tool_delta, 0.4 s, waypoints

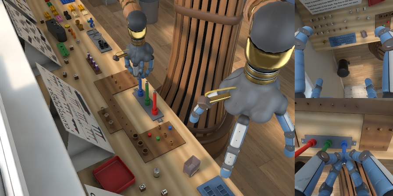R -53 879 1004, 0 100 0, 23 0 97, 9, tips 0 -13 179, 14 0 178, 0 15 179, -14 0 179. L 203 540 406, 0 100 0, -89 0 45, 195, tips 0 110 179, 110 0 179, 0 -110 179, -110 0 179. Camera 1020, -1 72 70, 100 2 0

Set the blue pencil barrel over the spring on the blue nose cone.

R500500501500499600491t500511493i485501491m499481489r515500491 L500500500500500500500
